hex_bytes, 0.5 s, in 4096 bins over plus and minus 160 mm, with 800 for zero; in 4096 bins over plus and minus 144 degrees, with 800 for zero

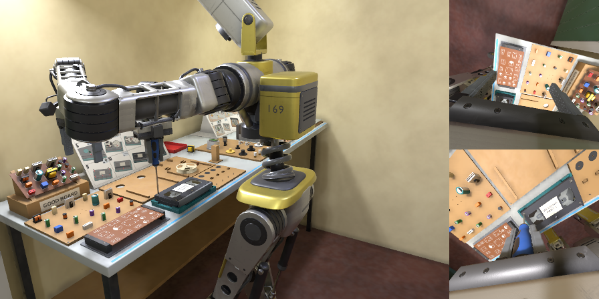R -227 338 1013, 0 100 1, 82 0 57, 25. L -370 261 826, 0 100 0, -84 0 54, 110. Base. Camera 1304, -1 30 95, 100 2 0

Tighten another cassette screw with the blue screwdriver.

8037FE8028008009D1DC8800800800800800800000800800800
